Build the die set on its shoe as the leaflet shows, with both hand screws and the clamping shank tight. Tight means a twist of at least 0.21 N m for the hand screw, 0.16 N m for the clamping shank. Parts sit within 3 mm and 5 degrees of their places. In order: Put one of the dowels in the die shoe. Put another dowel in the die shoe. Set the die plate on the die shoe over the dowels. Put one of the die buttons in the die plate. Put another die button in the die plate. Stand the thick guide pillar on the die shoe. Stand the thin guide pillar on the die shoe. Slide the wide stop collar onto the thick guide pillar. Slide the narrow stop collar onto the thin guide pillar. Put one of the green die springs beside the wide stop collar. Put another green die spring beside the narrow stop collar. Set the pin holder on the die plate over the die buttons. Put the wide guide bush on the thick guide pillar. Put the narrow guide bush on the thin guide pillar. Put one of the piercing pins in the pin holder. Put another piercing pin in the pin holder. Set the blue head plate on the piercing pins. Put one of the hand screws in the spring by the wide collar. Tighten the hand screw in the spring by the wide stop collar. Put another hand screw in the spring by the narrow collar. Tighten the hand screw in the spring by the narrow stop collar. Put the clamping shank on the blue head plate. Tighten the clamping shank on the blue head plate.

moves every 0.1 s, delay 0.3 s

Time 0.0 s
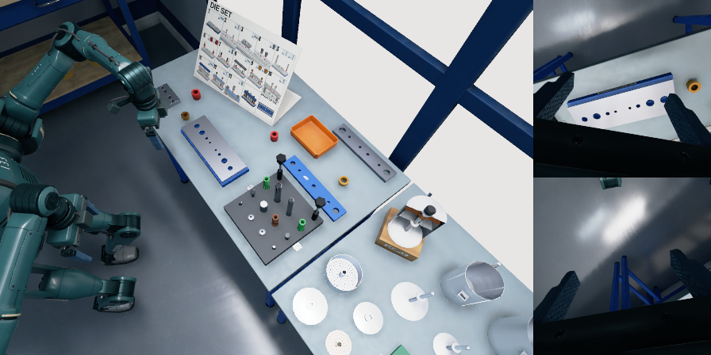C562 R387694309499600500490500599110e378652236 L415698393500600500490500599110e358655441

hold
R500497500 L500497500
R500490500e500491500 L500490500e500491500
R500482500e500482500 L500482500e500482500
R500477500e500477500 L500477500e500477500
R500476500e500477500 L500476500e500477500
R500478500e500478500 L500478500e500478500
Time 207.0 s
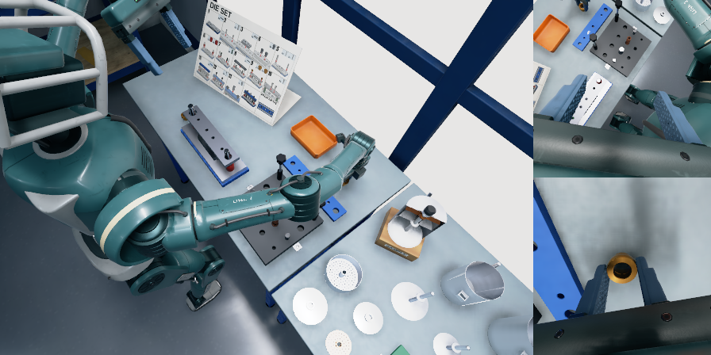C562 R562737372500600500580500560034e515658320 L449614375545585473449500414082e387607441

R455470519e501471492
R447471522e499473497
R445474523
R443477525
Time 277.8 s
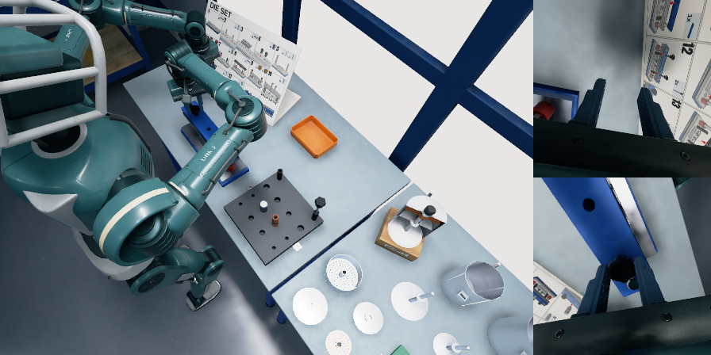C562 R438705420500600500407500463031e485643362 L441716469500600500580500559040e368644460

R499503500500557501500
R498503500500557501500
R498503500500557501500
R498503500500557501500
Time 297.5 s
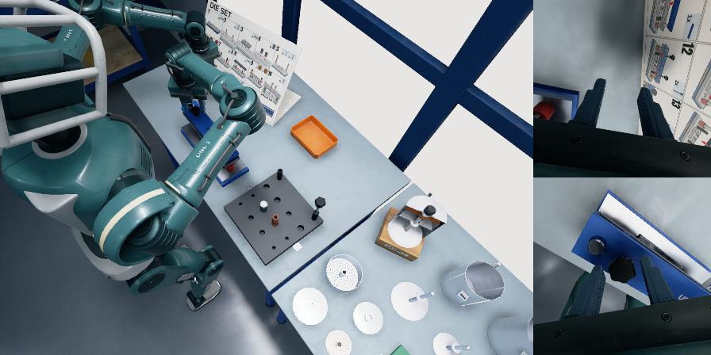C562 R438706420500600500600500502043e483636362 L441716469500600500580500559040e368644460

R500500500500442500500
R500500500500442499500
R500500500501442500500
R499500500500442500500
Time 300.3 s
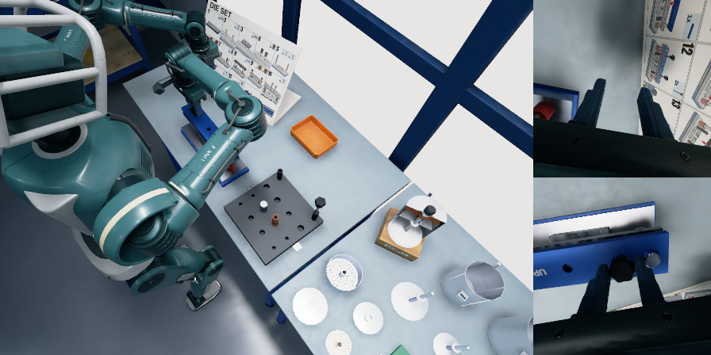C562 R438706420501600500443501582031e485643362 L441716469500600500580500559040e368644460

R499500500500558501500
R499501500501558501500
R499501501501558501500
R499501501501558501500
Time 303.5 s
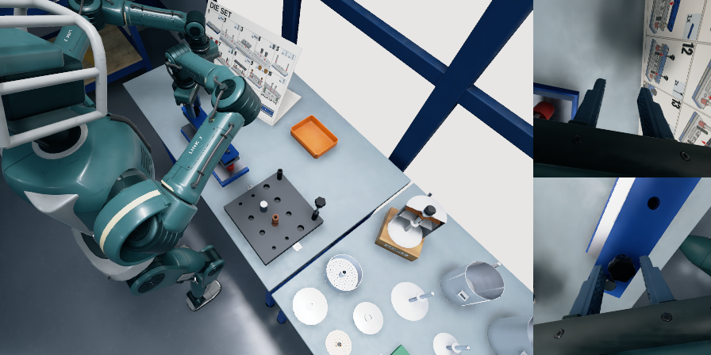C562 R438706420500600500499500400043e481630362 L441716469500600500580500559040e368644460

R500500500500441500500
R501500500500441499500
R500500500501440500500
R500500500500441500500
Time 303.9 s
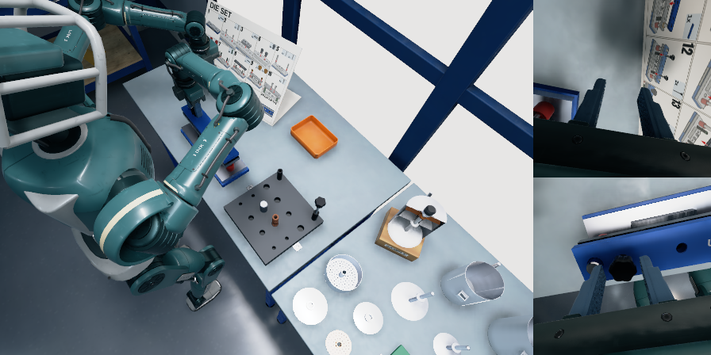C562 R438706420500600500569500428043e482634362 L441716469500600500580500559040e368644460

R500500500501441500500
R500500500500441500500
R500500500500440499500e501504500
R500500500501440499500
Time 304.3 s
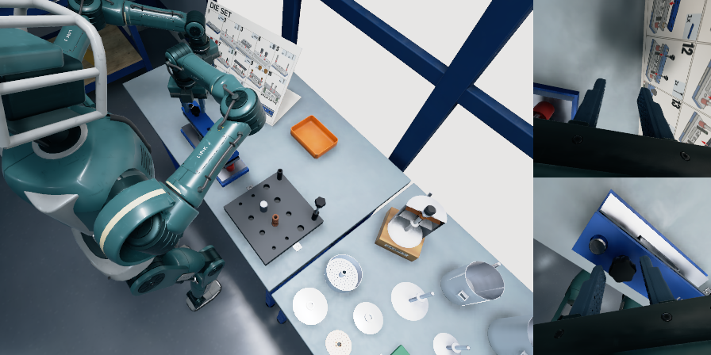C562 R438706420500600500600500507043e484637362 L441716469500600500580500559040e368644460

R500500500500441500500
R500500500500441500500
R500500500500441500500
R500500500500441500500
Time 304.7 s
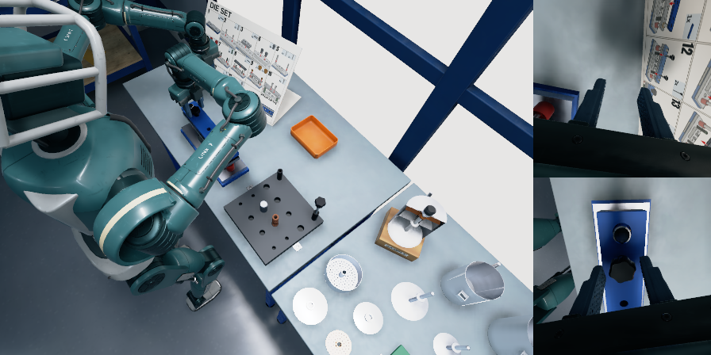C562 R438706420500600500558500582043e484639362 L441716469500600500580500559040e368644460

R500500500500440500500
R500500500501440499500
R500500500501441499500
R500500500500440500500
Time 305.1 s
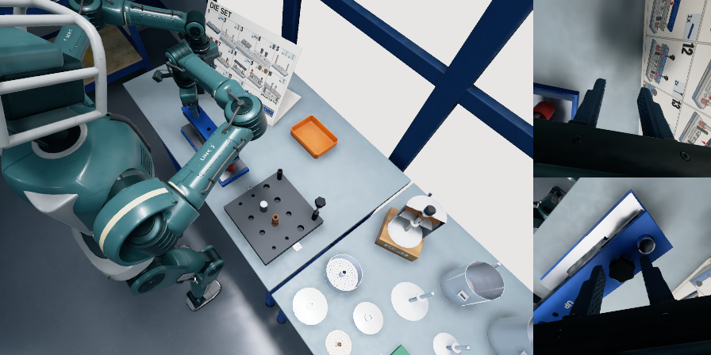C562 R438706420500600500474500597043e485642362 L441716469500600500580500559040e368644460

R500500500500441500500
R500500500500446500500
R500500500500454499460
R500500500500471499460
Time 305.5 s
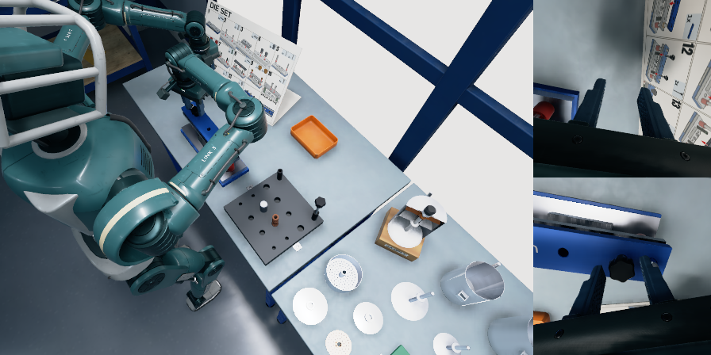C562 R438706420500600500405500532043e485645362 L441716469500600500580500559040e368644460

R500500500500489500460
hold
R500500500500502500500
R500500500500517500500
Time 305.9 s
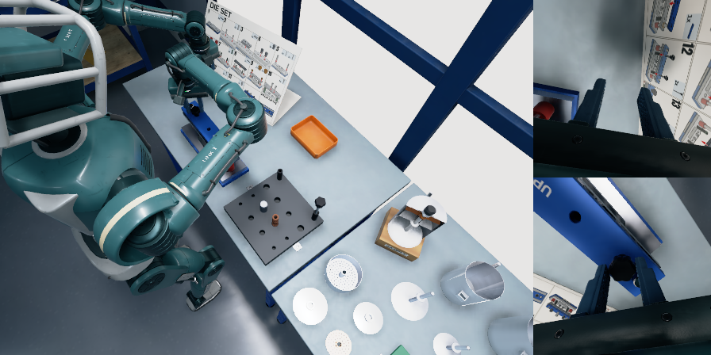C562 R438706420500600500401500487031e485645362 L441716469500600500580500559040e368644460

R500501500500534500500
R500501500500548501500e499493500
R500501500500556501500
R500501500500559501500
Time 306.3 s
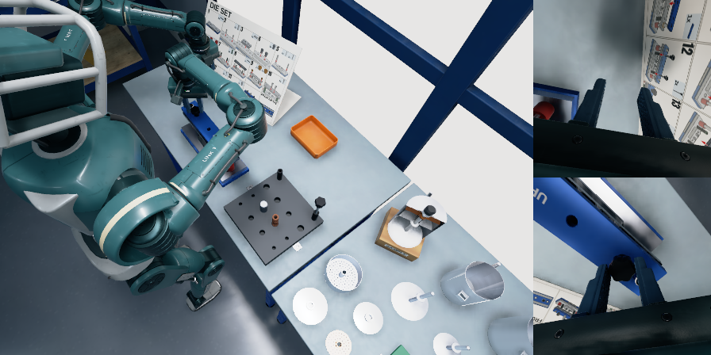C562 R438706420500600500401500512030e485645362 L441716469500600500580500559040e368644460

R500501500500560501500
R500501500500559501500
R500501500500559501500
R500501500500559501500
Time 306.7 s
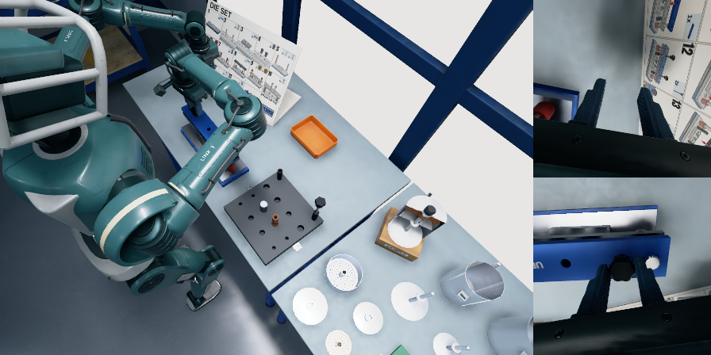C562 R438706420501600500435501576030e485642362 L441716469500600500580500559040e368645460

R499501500500560501500
R499501501500560501500
R499501501500559501500
R500501501501560501500
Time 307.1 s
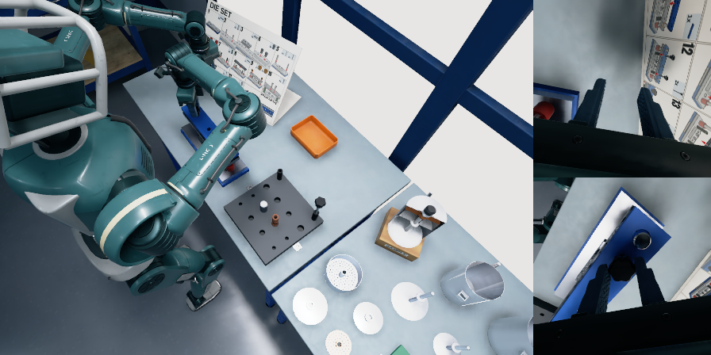C562 R438706420501600500516500599030e484641362 L441716469500600500580500559040e368645460

R500501501501558501500
R500500500500487500500
hold
hold
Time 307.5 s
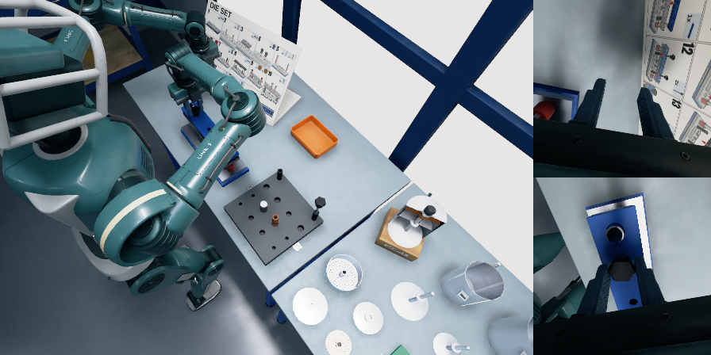C562 R438706420500600500591500542030e484638362 L441716469500600500580500559040e368645460

hold
hold
R500500501500510500500
R500500501500518500500
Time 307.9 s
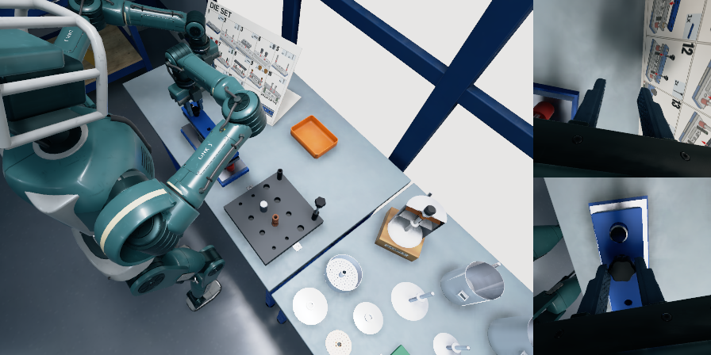C562 R438706420500600500573500568030e484639362 L441716469500600500580500559040e368645460

R500500501500515500500
hold
hold
R500500501500502500514
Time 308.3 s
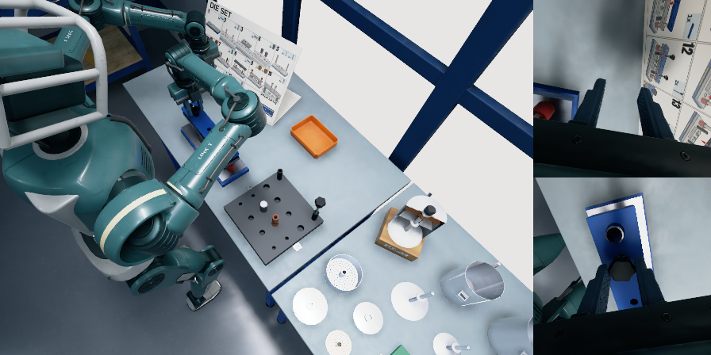C562 R438706420500600500583500556030e484639362 L441716469500600500580500559040e368645460

hold
hold
hold
hold
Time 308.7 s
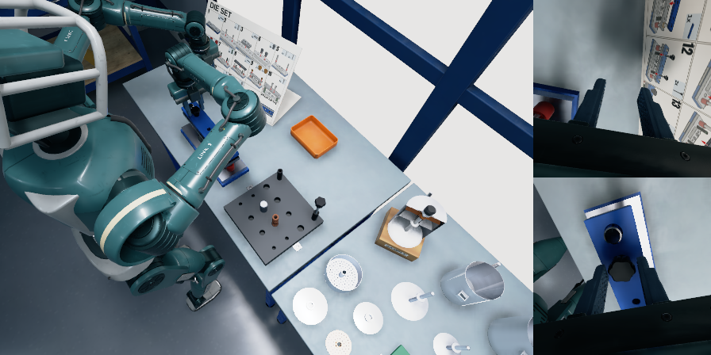C562 R438706420500600500584500554040e484639362 L441716469500600500580500559040e368645460

hold
R500493500
R500486499500499500505
R504482496500498500500
R509482491500496500500
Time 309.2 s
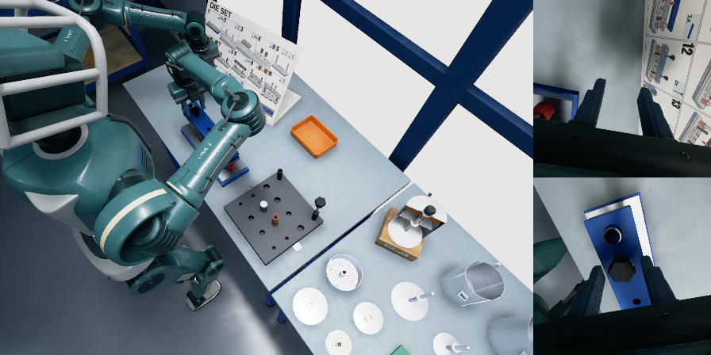C562 R438705421500600500584500554044e484638362 L441716469500600500580500559040e368645460

R521484481500490500500
R535489470500484500500
R544493462500480500500
R547496458499477500500
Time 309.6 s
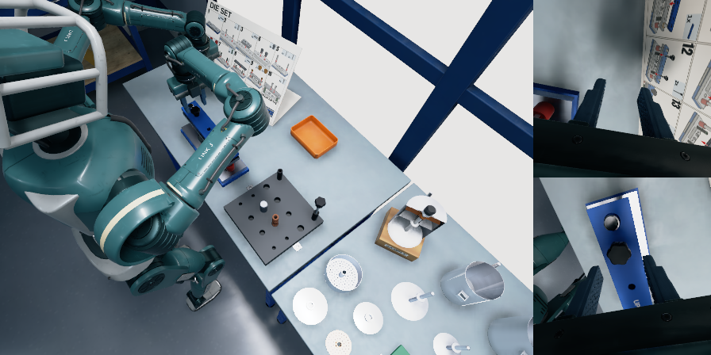C562 R441698418500600500581500558049e486635360 L441716469500600500580500559040e368645460

R549497457499477499500e535499449
R550499456499479499500e531500445
R550499456500480500500
R549500456499481500500
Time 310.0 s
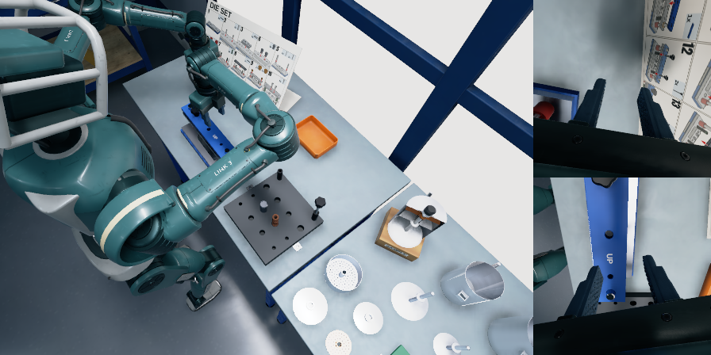C562 R460695401500600500560500580049e501634344 L441716469500600500580500559040e368645460

R549500456499482500500
R549501457499482500500
R550501457499482499500e506507440
R550500456499482499500e500505444
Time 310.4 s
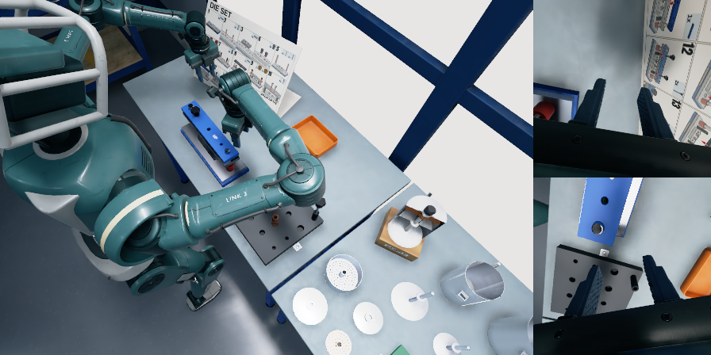C562 R483695380500600500531500595049e515636312 L441716469500600500580500559040e368645460

R549500456499481499500
R549501457500480500500
R550501457500480500500
R549502457499480499500
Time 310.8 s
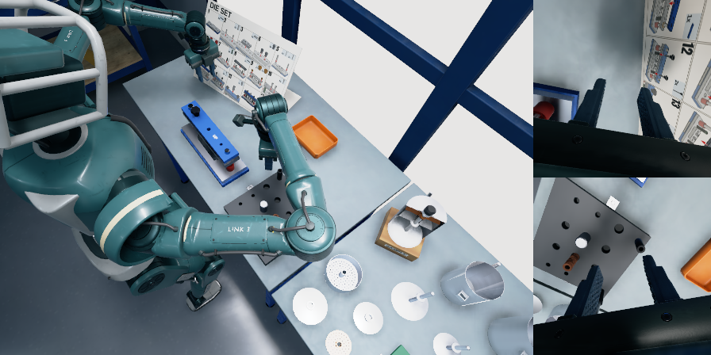C562 R504695362500600500505500600049e516640288 L441716469500600500580500559040e368645460

R545502460499481499500
R539503466499483499500
R528504476499488500500
R517504485500493500500
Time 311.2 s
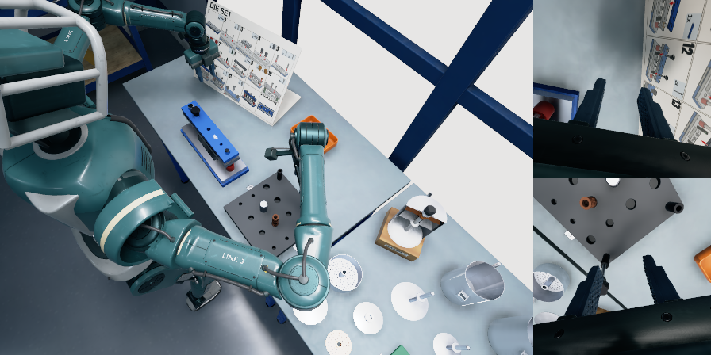C562 R523696346500600500479500598049e513644273 L441716469500600500580500559040e368645460

R508502494
hold
hold
hold
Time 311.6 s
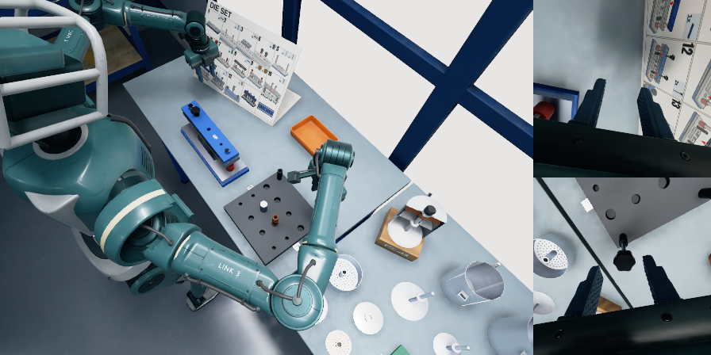C562 R533697336500600500464500593049e510646265 L441716469500600500580500559040e368645460

hold
hold
R501505502
R502510503e501497503
R503516503e502500504
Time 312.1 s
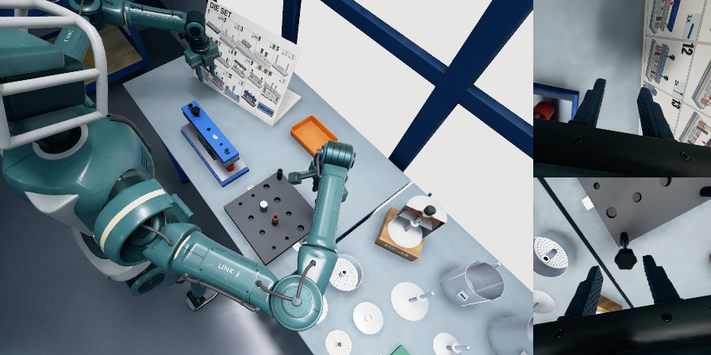C562 R533697336500600500464500593049e510646265 L441716469500600500580500559040e368645460

R503518503e502503504
R501516501
R500511501
R500507500
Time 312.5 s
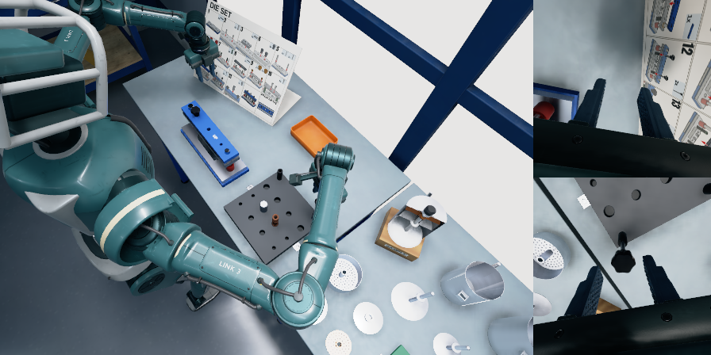C562 R534702337500600500464500593049e510646266 L441716469500600500580500559040e368645460

R500505500
hold
hold
R500500500500500500460
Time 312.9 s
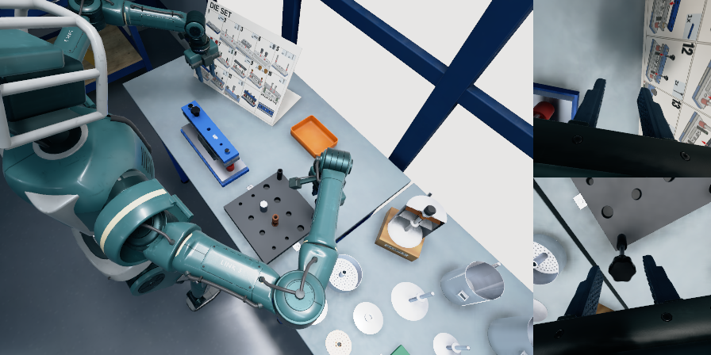C562 R534707338500600500464500593049e510647267 L441716469500600500580500559040e368645460

R500500500500500500460
R500500500500500500460
R500500500500500500460
hold
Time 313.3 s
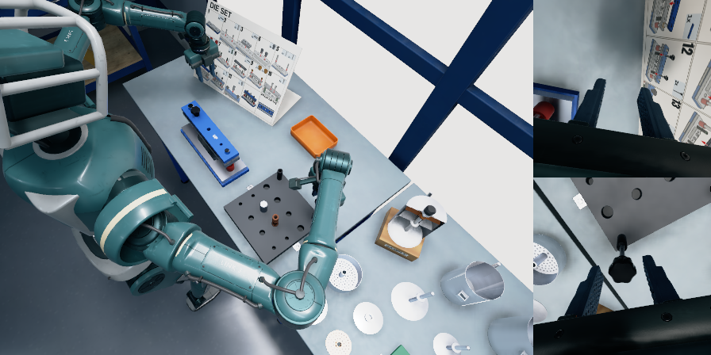C562 R534707338500600500464500593044e510648267 L441716469500600500580500559040e368645460

hold
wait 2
R500492500
R500482500
R500467500
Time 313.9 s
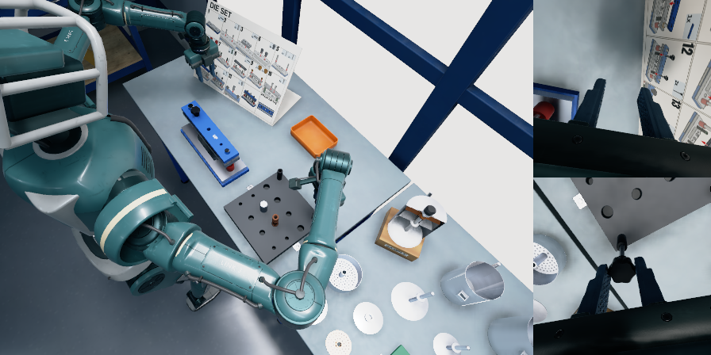C562 R534707338500600500464500593030e510648267 L441716469500600500580500559040e368645460

R499456500
R499456500499500500500
R497462502499498500500
R487466510499490500500
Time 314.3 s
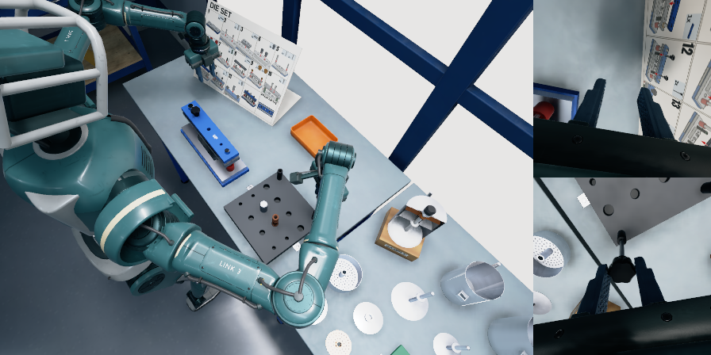C562 R534694338500600500464500593030e510645267 L441716469500600500580500559040e368645460

R474469518500480500500e504486514
R462472527500471500500e505482520
R454474533500466500500
R450478536499465500500
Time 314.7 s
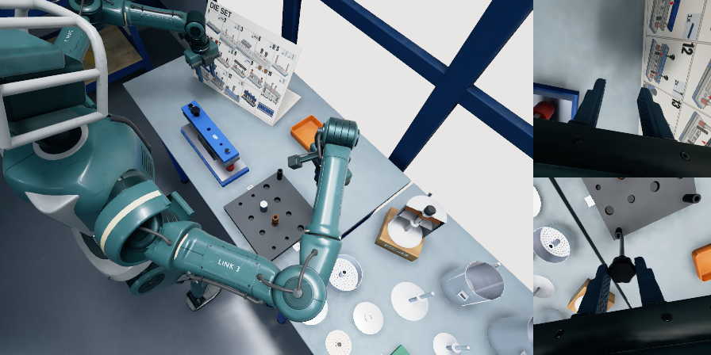C562 R531681340500600500455501589030e511642269 L441716469500600500580500559040e368645460

R449482537499467500500
R447486537500469501500
R447489537500471501500e501483544
R446492538500471500500e498483548
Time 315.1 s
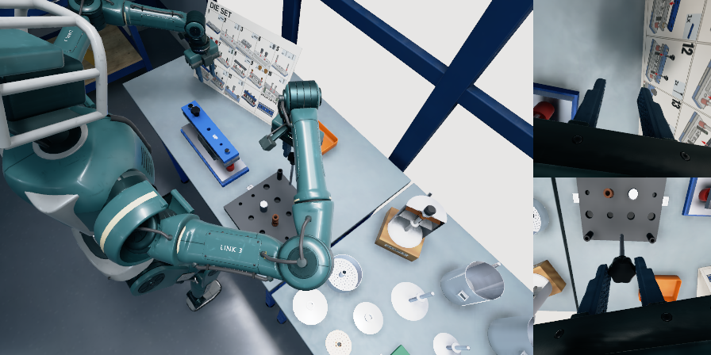C562 R508669357501600499415501552030e514633285 L441716469500600500580500559040e368645460

R446494539500471500500e495485552
R447498539500469501500e492490554
R448502538500469501500e488494554
R451508535501472501500e486499551
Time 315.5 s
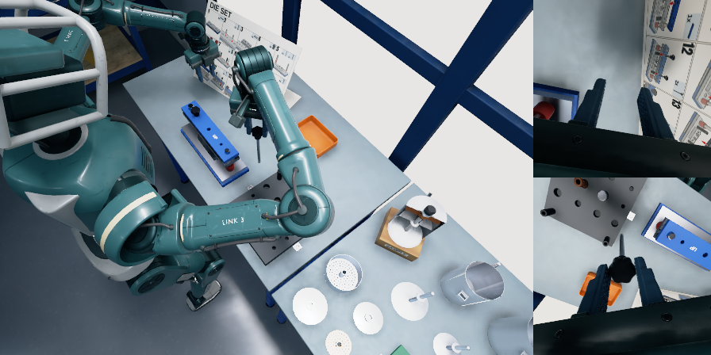C562 R488666371501600499401501516030e514627300 L441716469500600500580500559040e368645460

R458512530501476501500e486501543
R472513520501484500500
R486513511501493500500
R496508504500498500500
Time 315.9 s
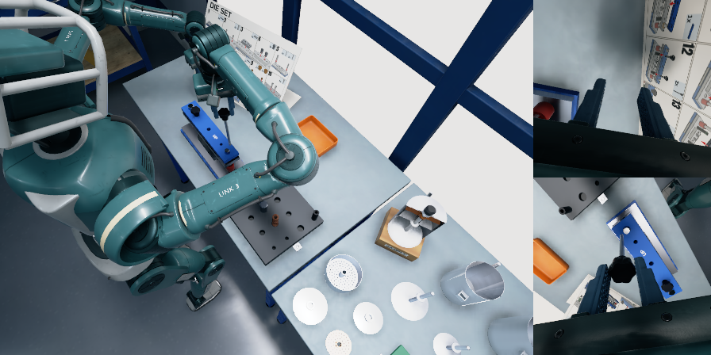C562 R466668386500600499404500473030e509624323 L441716469500600500580500559040e368645460

R500503501
R500500500500500500500
R500500500
hold
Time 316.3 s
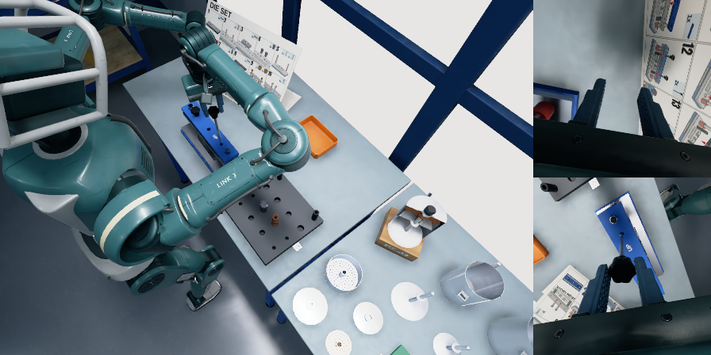C562 R461672390501600499407500463030e506626332 L441716469500600500580500559040e368645460

R501502500
R500504500
R500505501
R500505501
R499505500
R499505500
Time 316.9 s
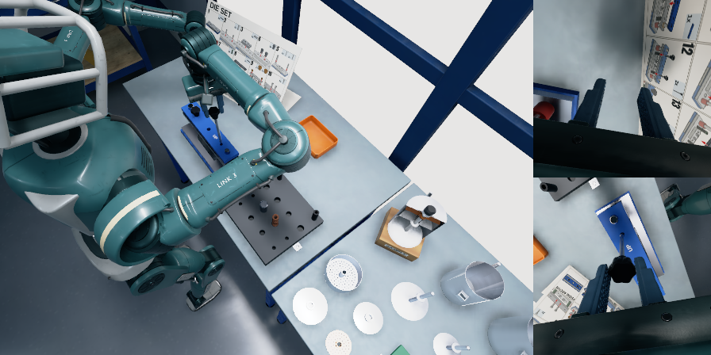C562 R461673390501600499407500463030e506626332 L441716469500600500580500559040e368645460

R500504500
R500504500
R500504500
R500504500
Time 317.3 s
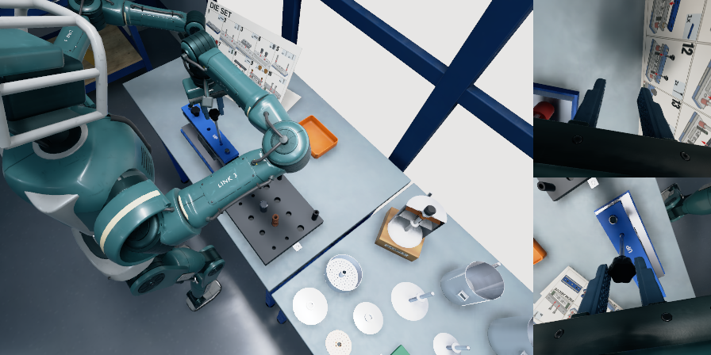C562 R460675391501600499407500463030e506627332 L441716469500600500580500559040e368645460

R500504500
R500504500
R500504500
R500504500
